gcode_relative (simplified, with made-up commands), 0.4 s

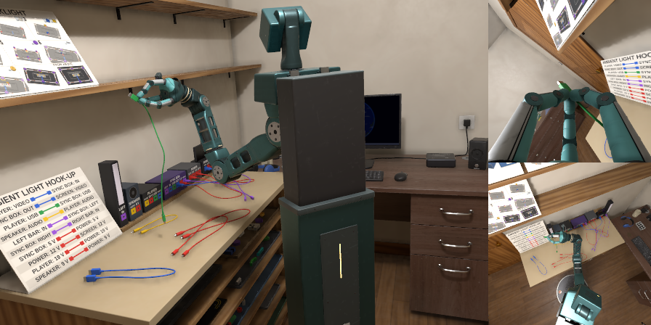R 381 377 1329, -33 94 -7, 17 -1 -98, 1, tips 0 -9 151, 7 4 149, -7 4 149. Base. Camera -1007 564 1426, 91 -35 -25, -38 -92 -9

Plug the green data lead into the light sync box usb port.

G91 G1 X9.7 Y-9.8 Z0.3 A0.0 B0.0 C-1.4 S0.1
M100 (base) 0.0 0.0 1.1
